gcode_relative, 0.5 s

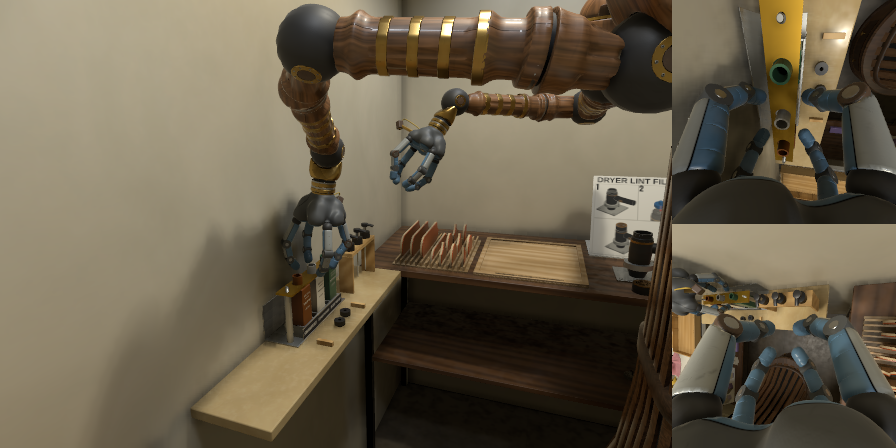R 589 -373 300, 46 42 -79, -58 -53 -62, 42, tips 0 -31 178, 31 0 179, 0 31 179, -31 0 179. L 708 -7 152, 13 8 -99, -70 -70 -15, 75, tips 0 47 179, 47 0 179, 0 -47 179, -48 0 178. Base. Camera 201 961 552, 40 -88 -27, -91 -41 -4

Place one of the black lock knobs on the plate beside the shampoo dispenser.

T1 G91 G1 X0.0 Y0.0 Z0.0 A0.0 B0.0 C0.0 S42.7
T2 G91 G1 X-16.6 Y3.0 Z56.2 A-5.6 B-7.0 C15.1 S61.0
T2 M100 (thumb) 0.0 -8.1 0.5
T2 M100 (index) -7.3 -0.1 0.1
T2 M100 (middle) -0.3 7.9 0.0
T2 M100 (ring) 7.1 0.2 0.3
